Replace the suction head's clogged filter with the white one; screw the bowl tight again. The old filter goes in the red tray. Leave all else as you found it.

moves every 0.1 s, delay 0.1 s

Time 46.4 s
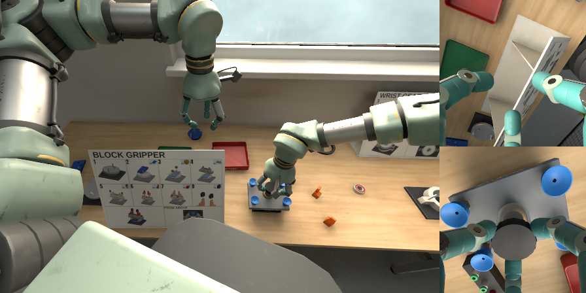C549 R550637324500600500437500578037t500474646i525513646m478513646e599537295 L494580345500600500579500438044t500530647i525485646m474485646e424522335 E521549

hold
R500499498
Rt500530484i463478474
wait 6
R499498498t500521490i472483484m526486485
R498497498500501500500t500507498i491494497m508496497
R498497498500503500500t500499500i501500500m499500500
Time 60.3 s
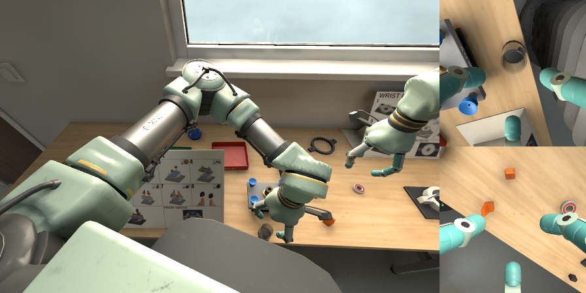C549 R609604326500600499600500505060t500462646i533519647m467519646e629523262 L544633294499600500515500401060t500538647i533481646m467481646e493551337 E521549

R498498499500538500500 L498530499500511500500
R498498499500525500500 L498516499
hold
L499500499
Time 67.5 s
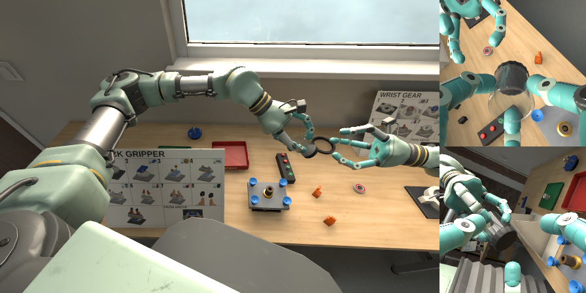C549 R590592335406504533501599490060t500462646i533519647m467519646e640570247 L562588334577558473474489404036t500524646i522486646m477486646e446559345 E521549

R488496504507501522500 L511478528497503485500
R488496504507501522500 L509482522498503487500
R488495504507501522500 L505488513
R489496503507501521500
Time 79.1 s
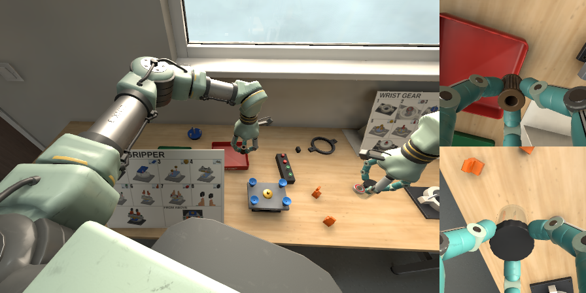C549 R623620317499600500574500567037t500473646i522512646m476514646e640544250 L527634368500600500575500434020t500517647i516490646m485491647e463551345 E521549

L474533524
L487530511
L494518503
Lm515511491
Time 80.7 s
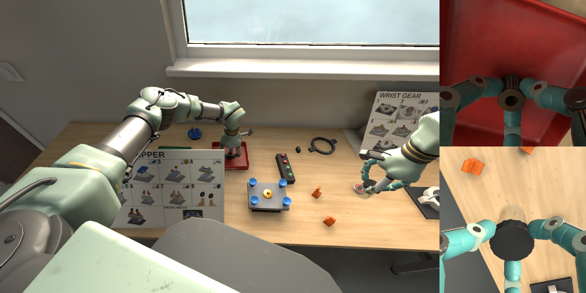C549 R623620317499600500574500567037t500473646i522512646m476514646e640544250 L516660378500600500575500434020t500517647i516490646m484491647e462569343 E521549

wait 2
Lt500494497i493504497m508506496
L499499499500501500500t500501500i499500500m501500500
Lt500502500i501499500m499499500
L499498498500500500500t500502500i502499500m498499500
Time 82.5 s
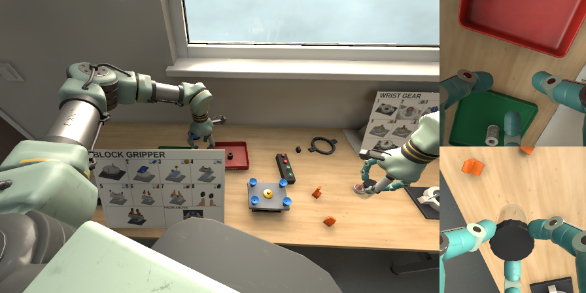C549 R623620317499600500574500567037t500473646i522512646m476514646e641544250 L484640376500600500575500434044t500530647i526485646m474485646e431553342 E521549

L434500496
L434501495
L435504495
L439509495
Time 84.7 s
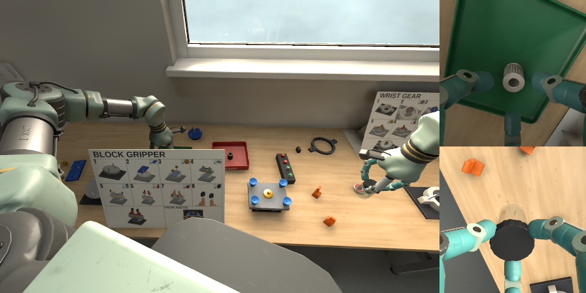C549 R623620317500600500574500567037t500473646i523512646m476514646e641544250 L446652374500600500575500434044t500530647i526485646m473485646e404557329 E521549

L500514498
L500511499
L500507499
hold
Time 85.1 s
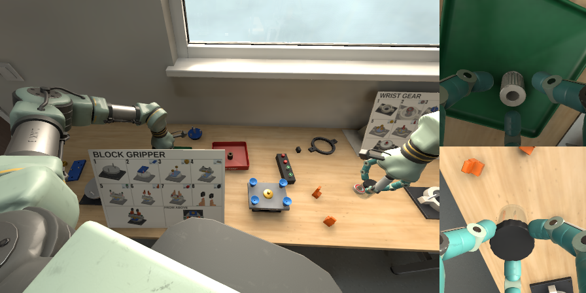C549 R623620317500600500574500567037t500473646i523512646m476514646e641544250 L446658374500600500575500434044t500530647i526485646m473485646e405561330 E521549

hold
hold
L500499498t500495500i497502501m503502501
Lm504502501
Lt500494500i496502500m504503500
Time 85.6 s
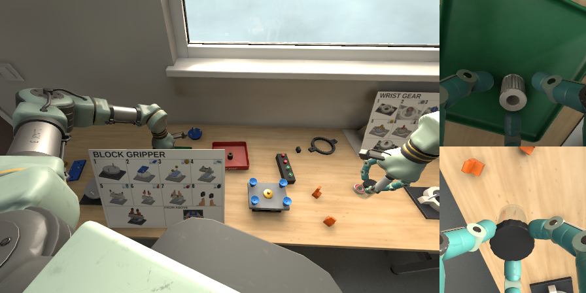C549 R623620317500600500574500567037t500473646i523512646m476514646e641544250 L446659374500600500575500434044t500529647i525485646m474485647e405561330 E521549

L500499499t500494500i495503500m505503500
Lt500495500i495503500m506503500
Lt500495500i495503500m505503500
Lt500495500i495503500m505503500
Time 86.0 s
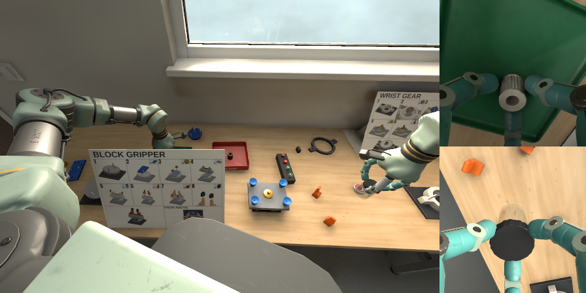C549 R623620317500600500574500567037t500473646i523512646m476514646e641544250 L446659374500600500575500434030t500521647i520488647m479488647e405561330 E521549

Lt500495500i495503500m505503500
Li495503500m505503500
L500496499t500494497i492505496m508505496
L500486499t500488494i485509491m516509491
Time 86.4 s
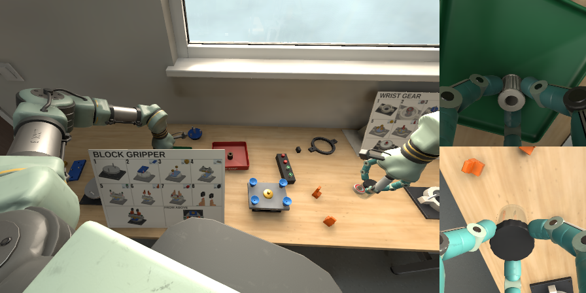C549 R623620317500600500574500567037t500473646i523512646m476514646e641544250 L446659374500600500575500434022t500518648i517490648m483490648e405561330 E521549

L502472499t500483491i479512486m522513486
L509455499
Rt499524489m526482485 L518446498i481511488m520511487
L534449498
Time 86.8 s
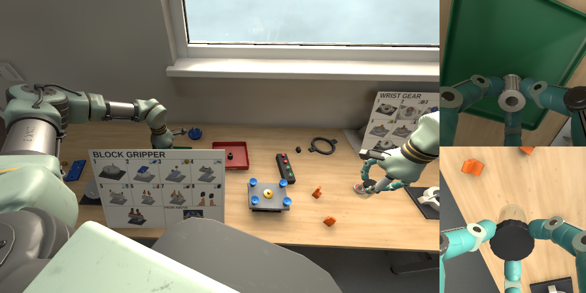C549 R623620317500600500574500567037t500473646i523512646m476514646e641544250 L446654374500600500575500434020t500517647i515491646m484491647e404557329 E521549

Rt499524489i477485487 L548460498
Rt499524489 L560474499
Rt499524489 L566485499
Rt499524489 L567492499
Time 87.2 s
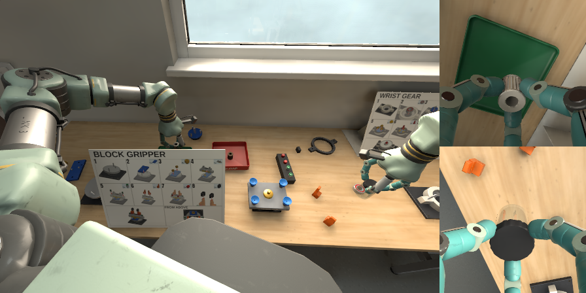C549 R623620317500600500574500567037t500473646i523512646m476514646e641544250 L461637374500600500575500434019t500516647i515491646m484491646e410551333 E521549

Rt499524489 L567494499
Rt499524489 L567494499
Rt499524489 L567493498
Rt499524489 L567494497
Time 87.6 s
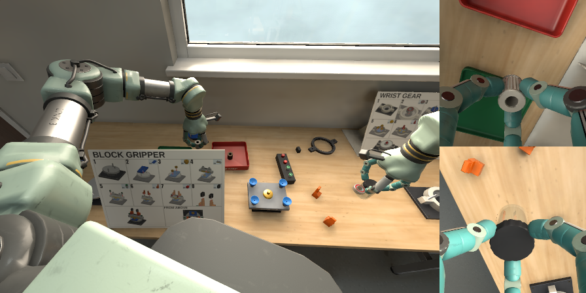C549 R623620317499600500574500567037t500473646i523512646m476514646e641544250 L484635374500600500575500434019t500516647i515491646m484491646e427550341 E521549

Rt499524489 L566494496
Rt499524489m527482485 L566494493
Rt499524489 L566493490
Rt499524489 L564493483
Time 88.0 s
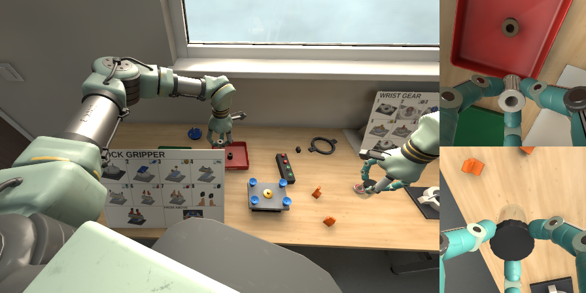C549 R623620317499600500574500567037t500473646i523512646m476514646e641544250 L508633373500600500575500434019t500516647i515491646m484491646e447551345 E521549

Rt499524489 L561493476
Rt499524488 L556493466
Rt499524488 L550493458
Rt499524488 L540493449
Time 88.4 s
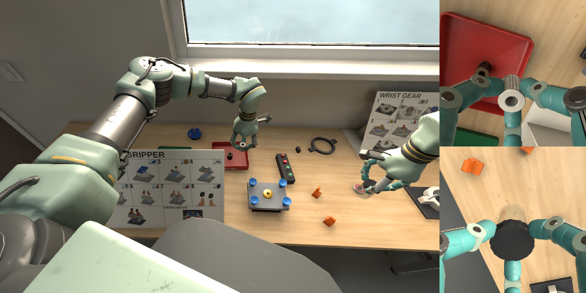C549 R623620317499600500574500567037t500473646i523512646m476514646e640544250 L530631366500600500575500434019t500516647i515491646m484491646e466551345 E521549

Rt499524489 L531494443
L523494438
L519496435
L517499436
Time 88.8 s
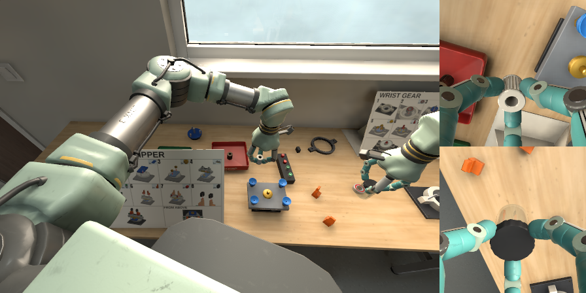C549 R623620317499600500574500567037t500474646i523512646m476514646e640544250 L543629347500600500575500434019t500516647i515491646m484491646e475550343 E521549

L515506439
L510518456
L505527475
L500523491
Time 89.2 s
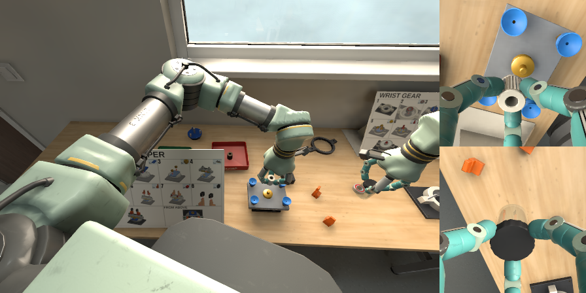C549 R623620317499600500574500567037t500474646i523512646m476514646e640544250 L549631327500600501575500433019t500516647i515491646m484491646e483552341 E521549

L499512497
hold
hold
hold
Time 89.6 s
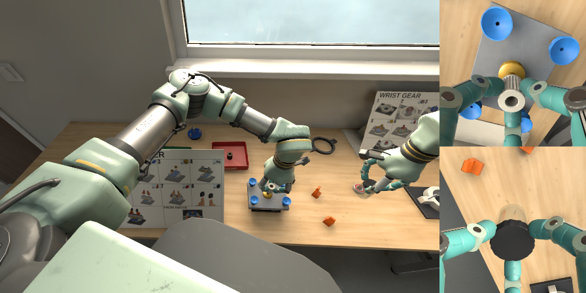C549 R622620317499600500574500567037t500474646i523512646m476514646e640544250 L550637324500600500575500434019t500516647i515491646m484491646e485556340 E521549

hold
hold
L498499500
L497499500
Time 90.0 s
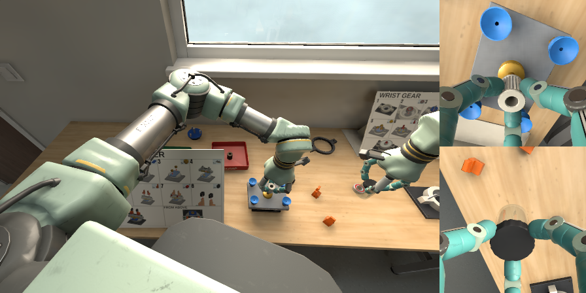C549 R623620317499600500574500567037t500474646i523512646m476514646e640544250 L550637324500600500575500434019t500516647i515491646m484491646e485556341 E521549

hold
hold
hold
L498501499
L497503499
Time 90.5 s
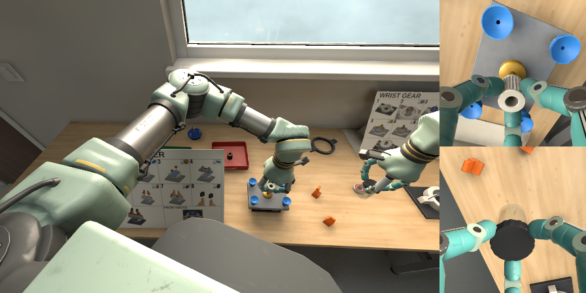C549 R623620317499600500574500567037t500474646i523512646m476514646e640544250 L549637324500600500575500434019t500516647i515491646m484491646e484556341 E521549

L497506499
L497507500
L498507500
Rt499524489m527482484 L499507499
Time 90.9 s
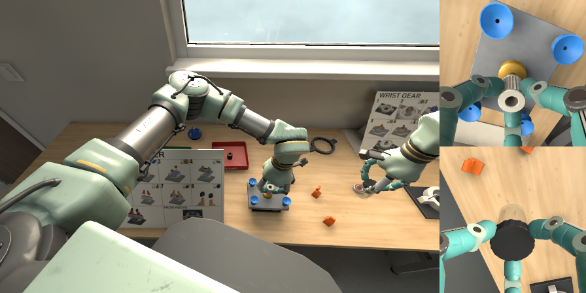C549 R623620317499600500574500567037t500474646i523512646m476514646e640544250 L549640324500600500575500434019t500516647i515491646m484491646e484557341 E521549

L498507499
L498507499
L498505500
Rt499524489 L498503499
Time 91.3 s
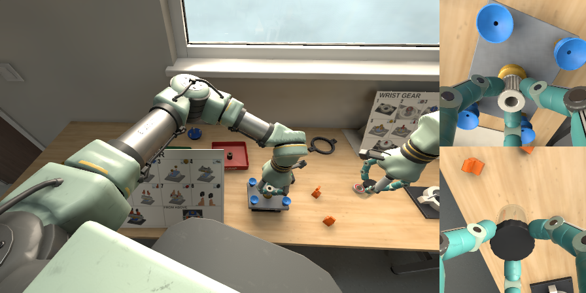C549 R622620317499600500574500567037t500474646i523512646m476514646e640544250 L549642325500600500575500434019t500516646i516491646m484491646e484559341 E521549

Rt499524489
Rt499524489
Rt499524489
Rt499524489
Rt499524489 Lt500484491i481512488m519511489
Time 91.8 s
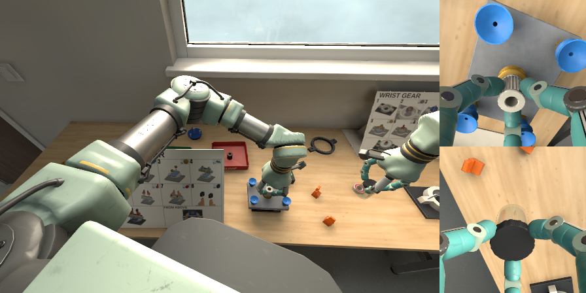C549 R622620317499600500574500567037t500474646i523512646m476514646e640544250 L549643324500600500575500434019t500516646i516491646m484491646e484560340 E521549

Rt499524489 Lt500488494i486509492m515508492
Rt499524489 L498499500500499500500t500496498i495503498m505503498
Rt499524489 Lt500501500i500499500m499500500
Rt499524489 Lt500502500i501499500m498499500
Rt499524489 L498498499t500503500i502498500m497498500
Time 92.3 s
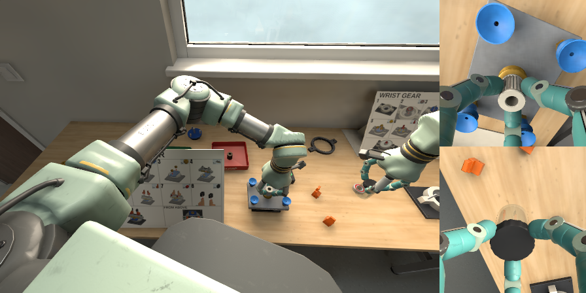C549 R622620317499600500574500567037t500474646i523512646m476514646e640544250 L549643325500600500575500434023t500518647i517491647m483490647e484560340 E521549

Rt499524489 L498491499t500503500i503498500m497498500
R497498499500499499500t499524489 L498480500t500512500i509494500m492495500
R486498500500493500500t499524489 L498463503t500510500i508495500
R474497501500486500500t499524489 L496454508t500507500
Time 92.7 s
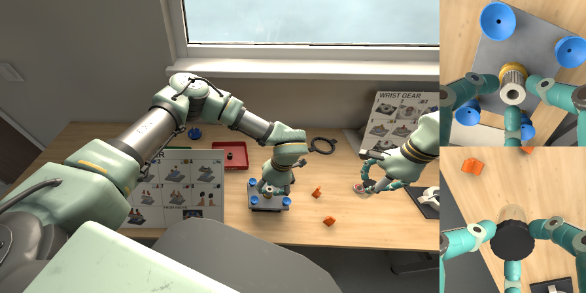C549 R622620317500600500574500567037t500474646i523512646m476514646e640544250 L549639325500600500575500434036t500526647i522487647m478487647e484558341 E521549

R462497503500481501500t499524489 L491457523i502499500
R457497504500479501500t499524489 L485468538500501500500
R454497504500479501500t499524489 L481482551
R453497504500479501500t499524489 L480490556
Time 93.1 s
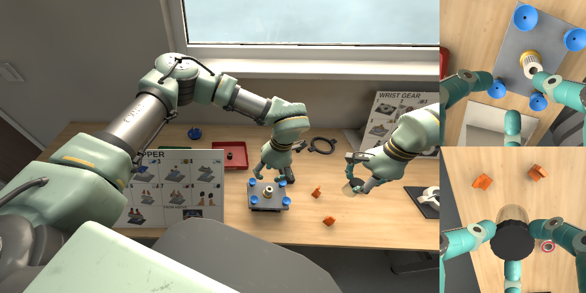C549 R610619319499600500557501582037t500474646i523512646m476514646e638543255 L546626334500600500575500434044t500530647i526485647m474485647e479548343 E521549

R454497504500479502500t499524489m528482484 L480495557
R455497504499479502500t499524489 L480495557
R455497503499480501500t499524489 L480494557
R454496503500480500500t499524489 L479494557
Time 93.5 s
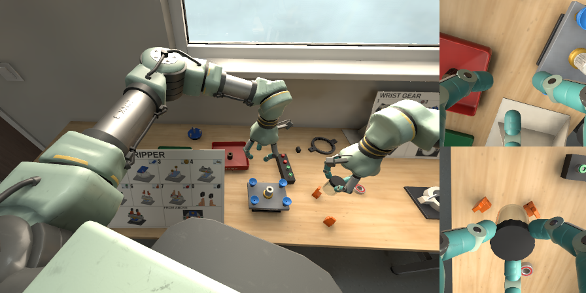C549 R595619320497600499535502594037t500474646i523512646m476514646e634542262 L540624354500600500575500434044t500530647i526485647m474485647e472546344 E521549

R453496504500479500500t499524489 L479495557
R453497504500479501500t499524489 L479495556
R453497504500479501500t499524489 L482496549
R454497504500480500500t499524489 L486496539
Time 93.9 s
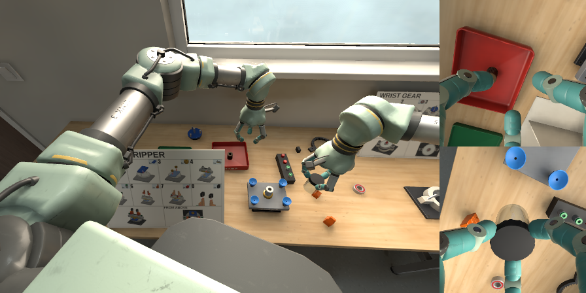C549 R579618321497600498510502599037t500474646i523512646m476514646e628541271 L533623374500600500575500434044t500530647i526485647m474485647e470546344 E521549

R455497504500479500500t499524489 L491497522
R455497503500479500500t499524489
R455497503500479500500t499524489 L498498501
R456499502501480500500t499524489
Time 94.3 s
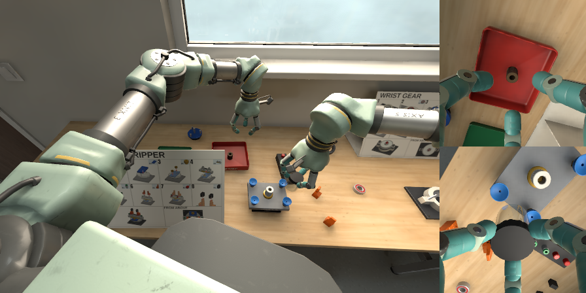C549 R563618323498600497484502599037t500474646i523512646m476514646e618540281 L530622382500600500575500434044t500530647i526485647m474485647e472547344 E521549

R462509502500480500500t499524489
R471521502500479501500t499524489
R483530501500479501500t499524489
R492531500500479501500t499524489 L500499498
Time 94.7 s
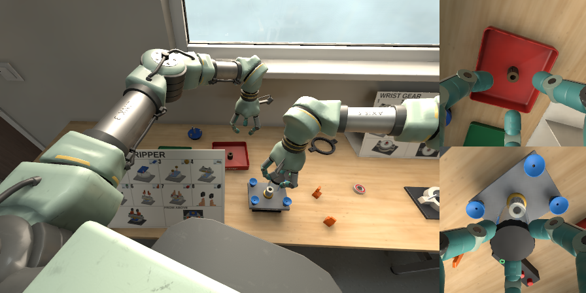C549 R551622324499600497460503592037t500474646i523512646m476514646e609541289 L530622383500600500575500434044t500530647i526485647m474485647e473547344 E521549

R498526499501482500500t499524489e488502508
R497521497500483500500t499524489e477475511
R498516497501486500500t499524489e458447515
R500509499t499524489e461452512
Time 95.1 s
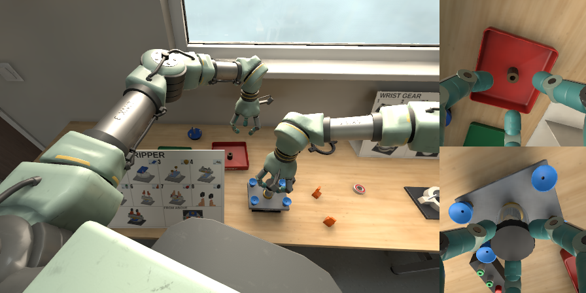C549 R549632324499600496441502580037t500474646i523512646m476514646e603542293 L530622382500600500575500434044t500530647i526485647m474485647e472547344 E521549

R503503501t499524489e476472506
Rt499524489
Rt499524489
Rt499524489
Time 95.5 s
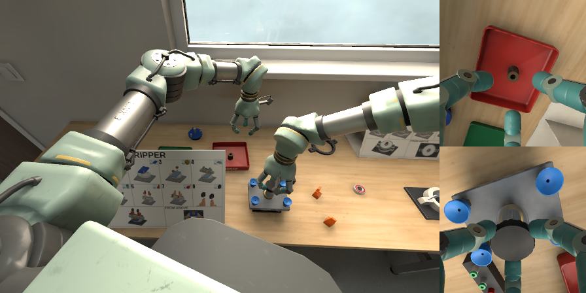C549 R550634324499600497437502577037t500474646i523512646m476514646e594529295 L530623382500600500575500434044t500530647i526485647m474485647e473547344 E521549

Rt499524489
Rt499524489i477485487
Rt499524489m527481484 L499498497
R499499497t499524489e497499501
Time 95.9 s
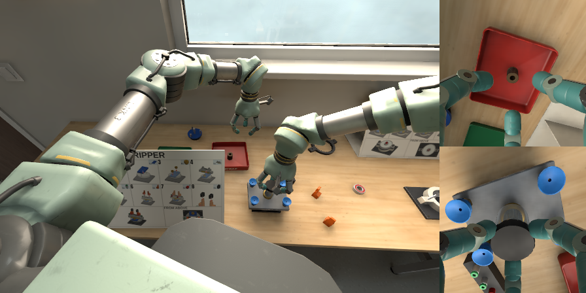C549 R550634324499600497437502577037t500474646i523512646m476514646e594529295 L530623382500600500575500434044t500530647i526485647m474485647e472547344 E521549

R500499497t499524489
Rt499524489
Rt499524489
Rt499524489
Rt499524489
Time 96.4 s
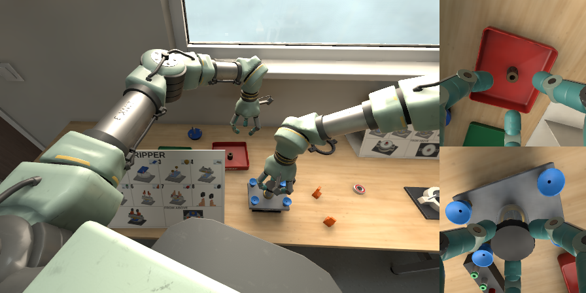C549 R550634324499600497437502577037t500474646i523512646m476514646e593528295 L530623382500600500575500434044t500530647i526485647m474485647e472547344 E521549

R500499499t499524489
R501501500t499524489e503508501
R501503501t499524489e504511501
R501505500t499524489
R500505499t499524489 L500499498
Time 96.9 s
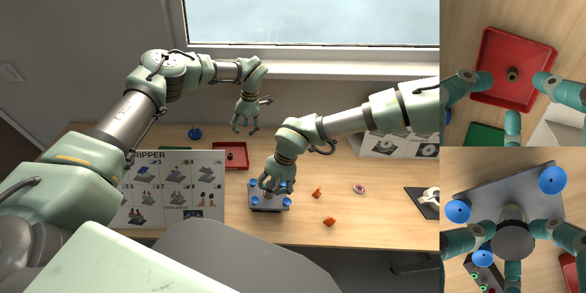C549 R550635325499600497437502577037t500474646i523512646m476514646e594529295 L530623382500600500575500434044t500530647i526485647m474485647e472547344 E521549

R499505498t499524489
R499504498500510500500t499524489
R500502498500531500500t499524489e506512500
R500501499500552500500t499527486i472485483m529480481e513514497
